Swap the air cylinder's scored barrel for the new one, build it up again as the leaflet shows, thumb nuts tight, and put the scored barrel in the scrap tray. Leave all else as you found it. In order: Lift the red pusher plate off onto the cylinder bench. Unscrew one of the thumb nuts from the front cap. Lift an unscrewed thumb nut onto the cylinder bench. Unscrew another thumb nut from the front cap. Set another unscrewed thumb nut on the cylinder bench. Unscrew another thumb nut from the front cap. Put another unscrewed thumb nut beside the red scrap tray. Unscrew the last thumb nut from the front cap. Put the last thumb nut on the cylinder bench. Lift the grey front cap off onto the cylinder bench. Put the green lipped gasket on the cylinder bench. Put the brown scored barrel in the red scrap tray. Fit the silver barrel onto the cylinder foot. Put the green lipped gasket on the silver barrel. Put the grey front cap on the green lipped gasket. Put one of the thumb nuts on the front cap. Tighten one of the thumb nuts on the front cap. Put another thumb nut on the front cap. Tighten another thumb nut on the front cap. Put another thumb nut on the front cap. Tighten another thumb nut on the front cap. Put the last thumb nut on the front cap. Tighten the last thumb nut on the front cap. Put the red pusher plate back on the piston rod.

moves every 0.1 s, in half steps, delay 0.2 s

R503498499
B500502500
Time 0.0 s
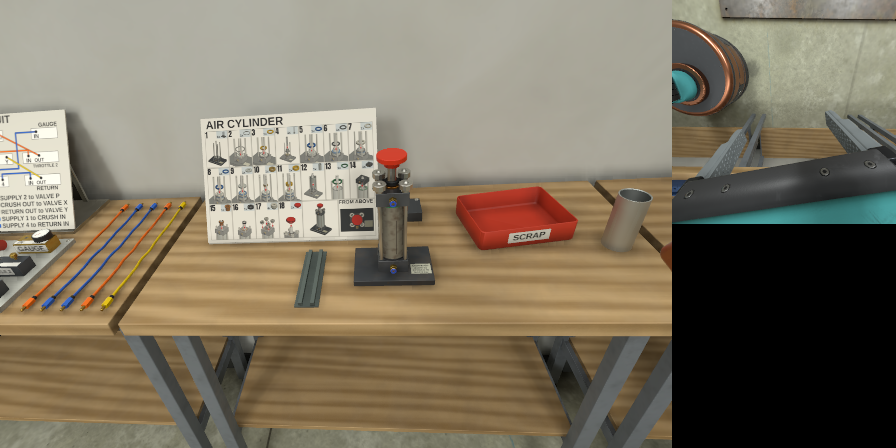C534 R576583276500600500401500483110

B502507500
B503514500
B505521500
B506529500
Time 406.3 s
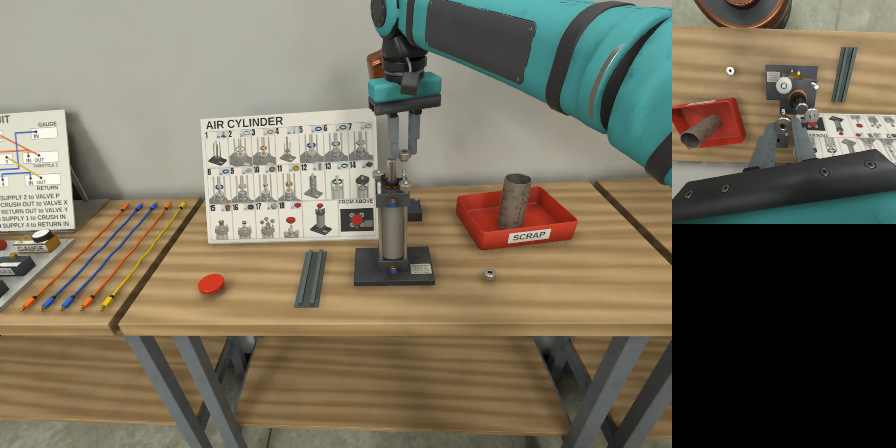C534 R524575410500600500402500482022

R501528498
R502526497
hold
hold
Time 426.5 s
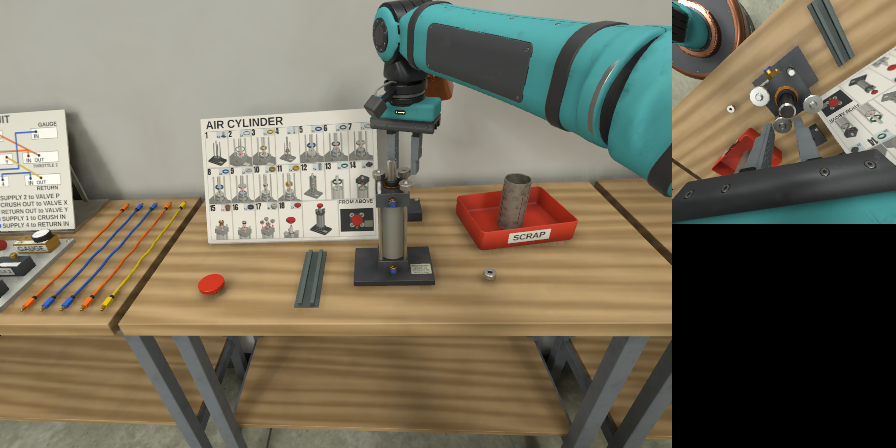C534 R524582410501600499404501527028

R504498498502534501493
R505498499500604500500
R504498498500636500500
R505498496500646500500
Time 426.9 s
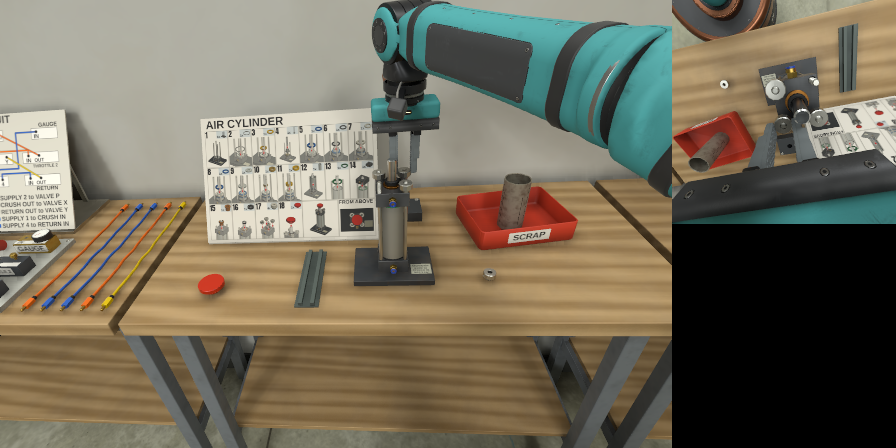C534 R525582410500600500402500521023

R503498495500650500494
R503498495500650500500
R501498494500650500500
R501498494500650500500
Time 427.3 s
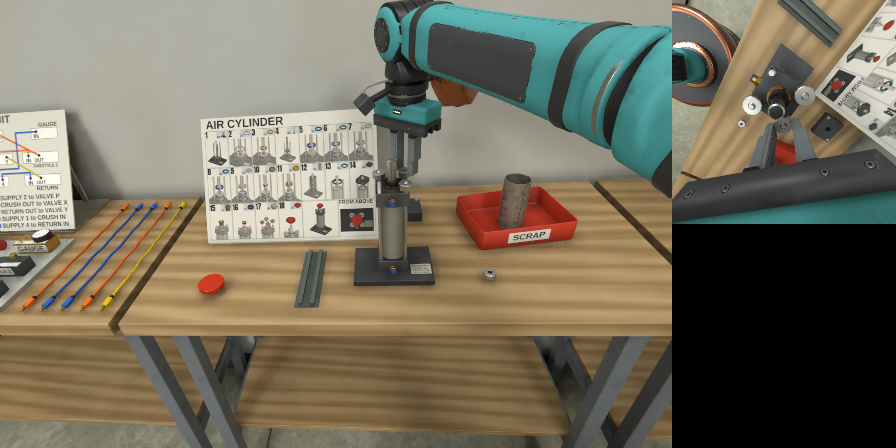C534 R525582409500600500449500586022

R500498496500634500490
R499498497500556500500
R500498500500466500510
R499498502500396500506
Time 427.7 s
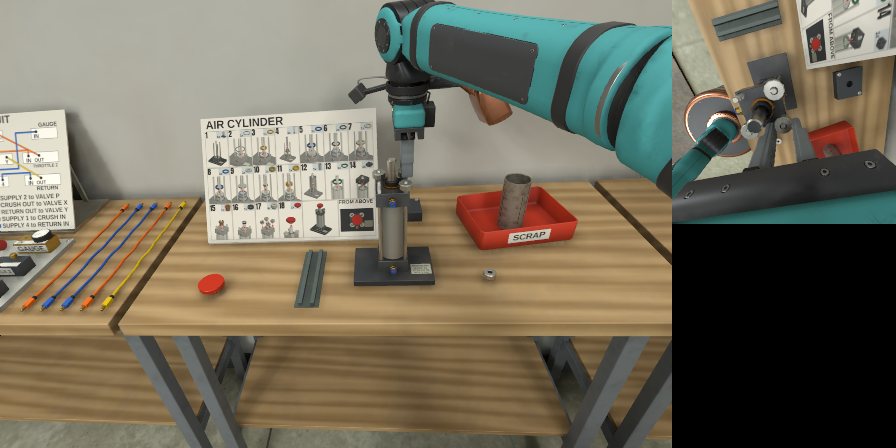C534 R525582409500600500518500598022

R501498503500364500500
R499496502500354500500
R499496502500350500500
R497498501502350501500
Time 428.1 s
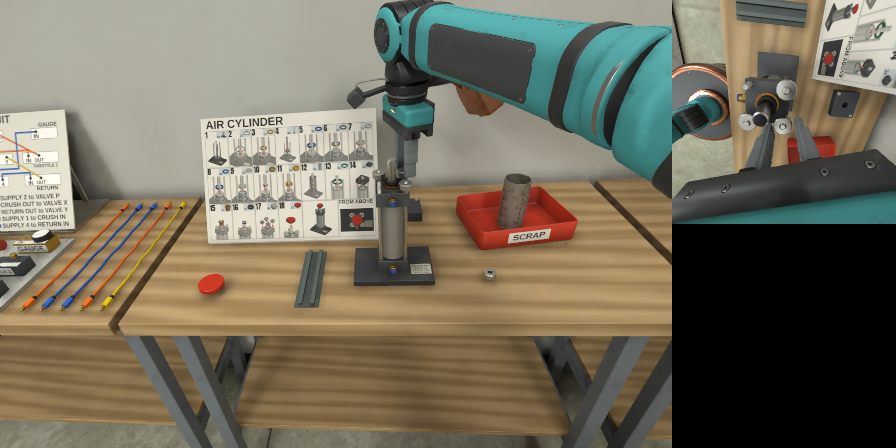C534 R525582409500600500456500590028

R497498501502350501500
R496498500502352501500
R497498498500366500497
R498498499500444500500
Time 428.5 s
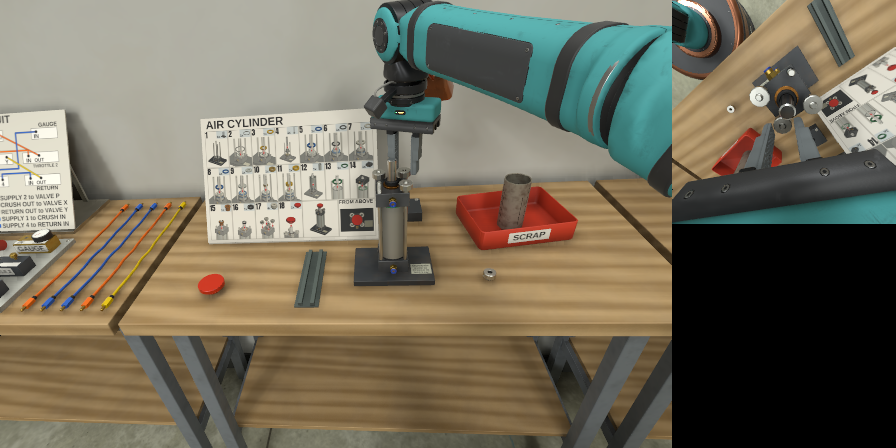C534 R524582410500600500404500527028

R503498499500534500493
R505498499502604501500
R505498496502636501500
R505498496502648501500
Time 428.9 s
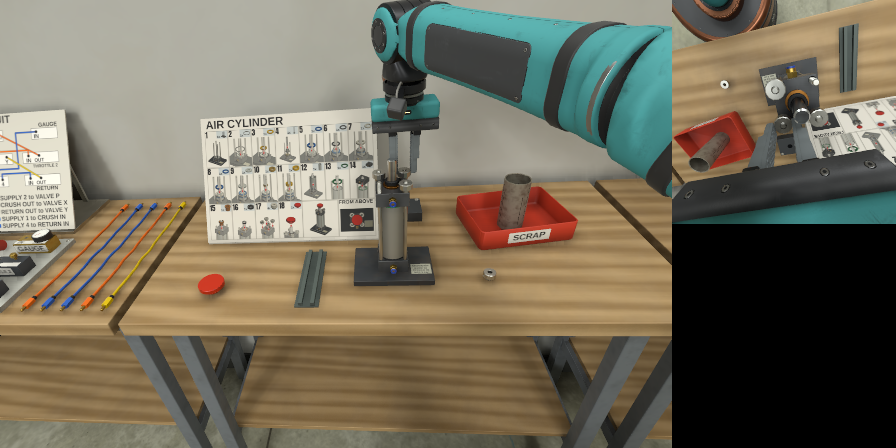C534 R525582410501600500402501520023

R503498495500650500494
R503498495500650500500
R501498494500648500500
R501498494499648502500
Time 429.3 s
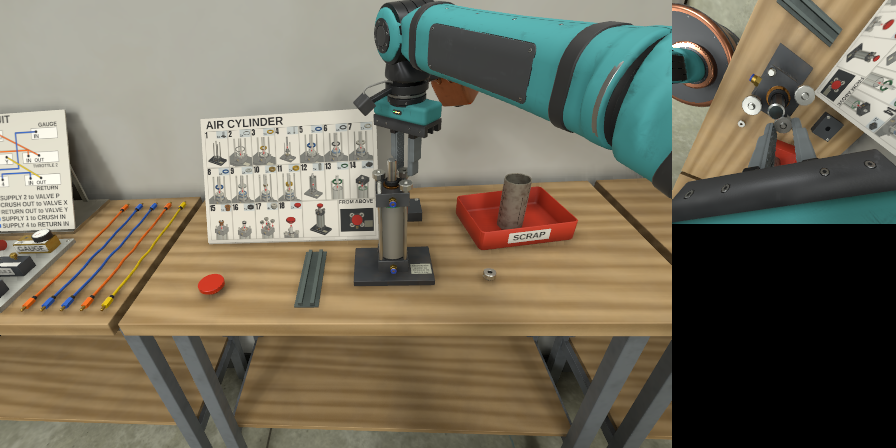C534 R525582409500600500449500586022

R499498495499634502490
R499496497499558502500
R500496500500468500510
R499496502500396500506
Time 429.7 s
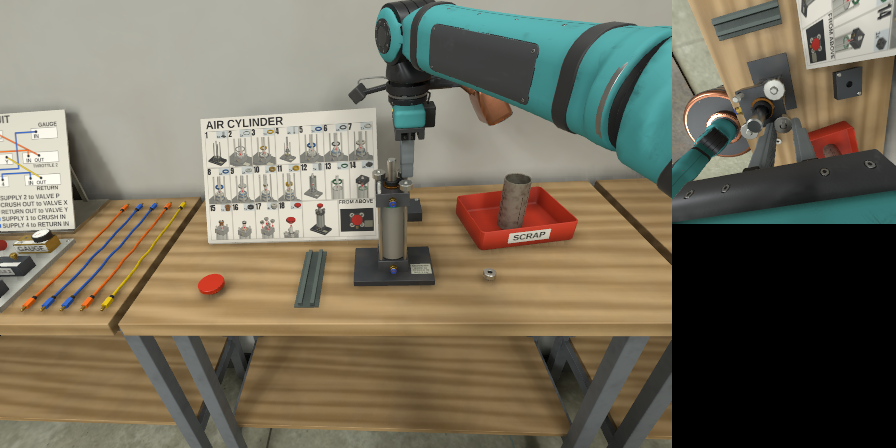C534 R525582409500600500518500598022

R499498502500362500500
R499498502500352500500
R499498502500350500500
R496498502500350500500
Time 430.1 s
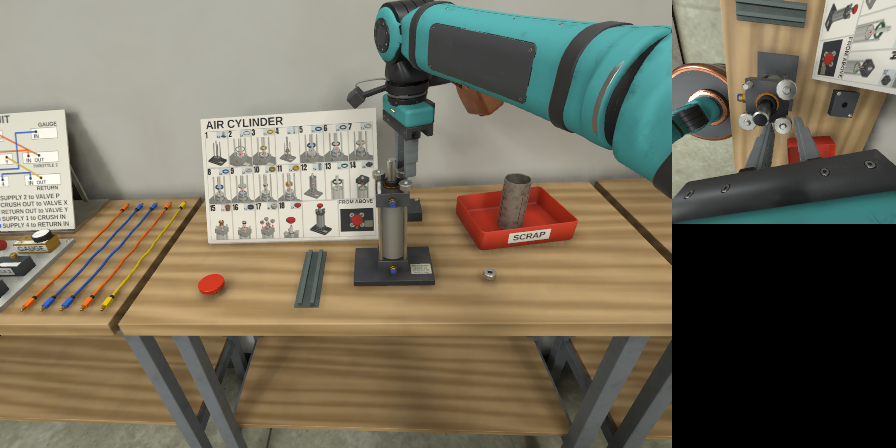C534 R525582409500600500456500590028

R497498501502352501500
R496498500502352501500
R498498499502366501497
R499498497500444500500
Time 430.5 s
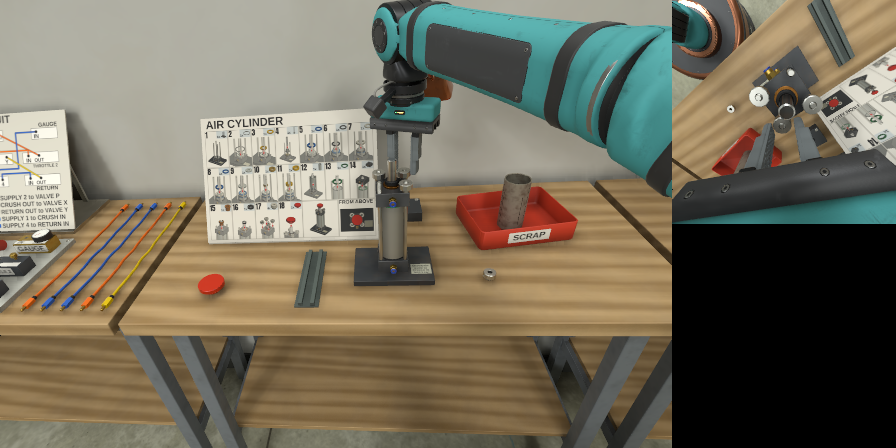C534 R524582410500600500404500527028

R503498499500534500493
R504498498500604500500
R505498496502636501500
R505498496502648501500
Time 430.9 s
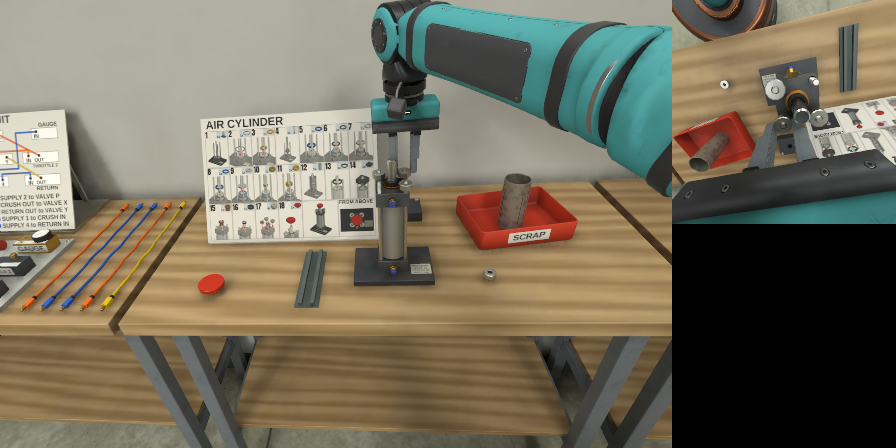C534 R525582410501600500402501521023

R503498495500650500494
R503498495500650500500
R501498494500648500500
R501498494500650500500
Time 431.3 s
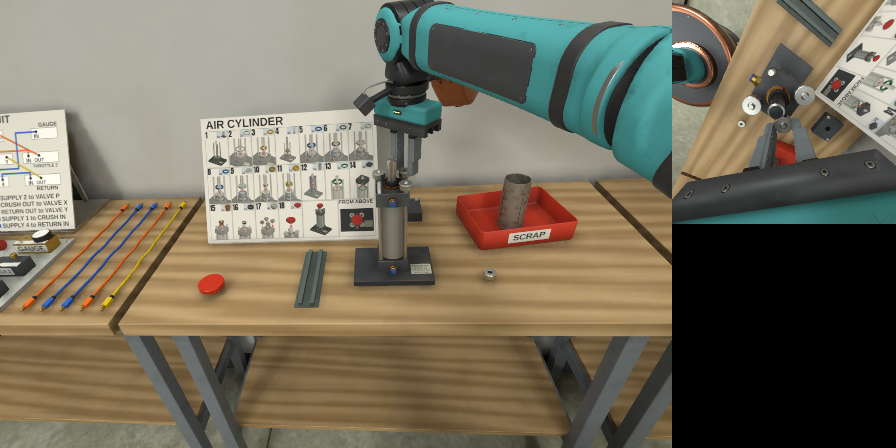C534 R525582409500600500449500586022

R499498495499634502490
R499498497499556502500
R500498500499466502510
R499496502499396502506
